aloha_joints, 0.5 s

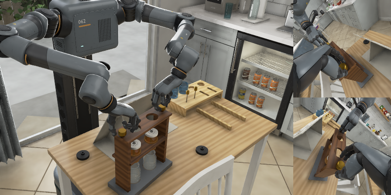R joints 75 72 -79 96 124 -52 -54, 588 -197 308, 1 0 -100, 19 98 0, 48, tips 16 14 123, 26 79 124, 6 79 125, -13 40 66. L joints 67 51 -64 97 106 -61 -44, 554 26 305, 0 0 -100, 11 99 0, 21, tips 16 -26 124, 25 -63 124, 6 -64 124, -14 -43 56. Torso joints 736. Base. Camera 1259 -703 937, -64 58 -51, 66 75 3
[1.176, 0.881, -1.117, 1.698, 1.854, -1.072, -0.767, 0.22, 0.016, -0.026, 0.124, 0.025, -0.063, 0.124, 0.006, -0.064, 0.124, -0.014, -0.043, 0.056, 1.306, 1.262, -1.377, 1.672, 2.169, -0.913, -0.934, 0.50, 0.016, 0.014, 0.123, 0.026, 0.079, 0.124, 0.006, 0.079, 0.125, -0.013, 0.040, 0.066, 0.736, 0.000, 0.000, 0.000]

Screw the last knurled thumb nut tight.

[1.171, 0.878, -1.121, 1.693, 1.852, -1.068, -0.773, 0.06, 0.019, -0.052, 0.116, 0.025, -0.052, 0.121, 0.006, -0.050, 0.118, -0.013, -0.043, 0.056, 1.287, 1.018, -1.263, 1.318, 2.243, -1.415, -1.531, 0.50, 0.017, 0.014, 0.124, 0.026, 0.078, 0.124, 0.006, 0.079, 0.124, -0.013, 0.041, 0.065, 0.740, 0.000, 0.000, 0.000]
